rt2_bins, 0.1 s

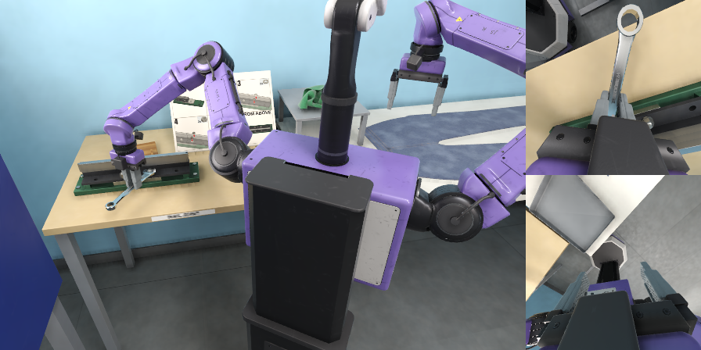R 336 -124 1169, 0 0 -100, 0 -100 0, 94. L 102 646 861, -3 0 -100, -7 100 0, 20. Base. Camera -576 -134 1527, 75 35 -56, 42 -91 -1

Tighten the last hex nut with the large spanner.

0 128 128 128 128 128 128 0 128 128 128 128 128 128 255 128 128 128
